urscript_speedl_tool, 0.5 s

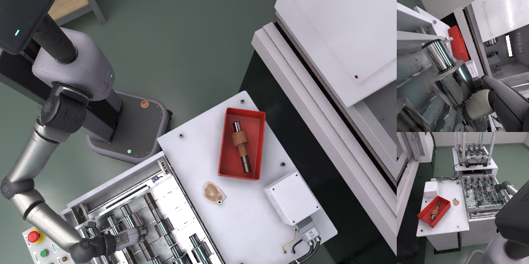R -195 1029 -130, 36 92 -16, 86 -26 44, 2, tips 15 30 102, 21 45 104, 8 45 103, -8 37 47. Camera 1120, 0 98 22, 100 0 0

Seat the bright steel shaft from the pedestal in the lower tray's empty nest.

speedl(in_tool([0.011, -0.014, 0.063, 0.01, -0.01, 0.05]), a=5)
rq_move(255)
set_thumb([0.000, 0.000, 0.000])
set_index([0.000, 0.000, 0.000])
set_middle([0.000, 0.000, 0.000])
set_ring([0.000, 0.000, 0.000])
